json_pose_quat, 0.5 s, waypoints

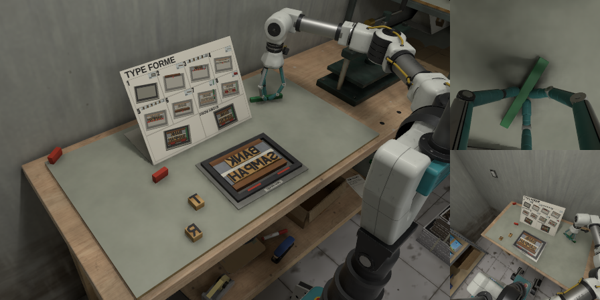R 669 -275 27, 0 0 -100, -92 40 0, 14, tips 0 -17 199, 9 8 197, -8 8 197. Base. Camera -118 701 854, 53 -52 -67, -66 -75 5
{"arm": {"position": [0.669, -0.275, 0.027], "rotation": [0.001, -0.547, 0.837, 0.000], "gripper": 0.014, "thumb": [0.000, -0.017, 0.199], "index": [0.009, 0.008, 0.197], "middle": [-0.008, 0.008, 0.197]}, "base": [0.000, 0.000, 0.000]}

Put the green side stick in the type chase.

{"arm": {"position": [0.668, -0.275, 0.040], "rotation": [-0.003, -0.547, 0.837, -0.002], "gripper": 0.000, "thumb": [0.000, -0.009, 0.197], "index": [0.008, 0.002, 0.196], "middle": [-0.006, 0.002, 0.196]}}
